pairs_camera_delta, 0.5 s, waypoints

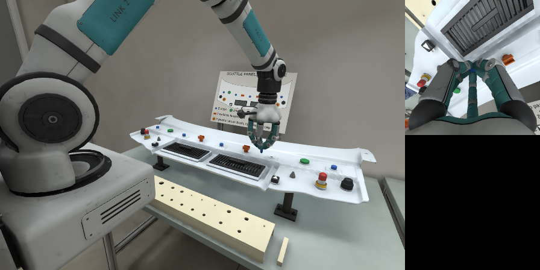R 213 34 696, -2 95 32, 54 -26 80, 11, tips 0 -13 147, 12 -3 145, 8 11 147, -8 12 146, -13 -4 146. Base. Camera 485, 1 -95 -33

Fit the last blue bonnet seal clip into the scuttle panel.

position x=+55 y=-7 z=+33 rotation rx=+0.5 ry=+0.2 rz=-0.7 grip=-11 thumb thumb_x=+0 thumb_y=+12 thumb_z=-7 index index_x=-11 index_y=+4 index_z=-6 middle middle_x=-11 middle_y=-14 middle_z=-10 ring ring_x=+9 ring_y=-13 ring_z=-9 little little_x=+14 little_y=+5 little_z=-9
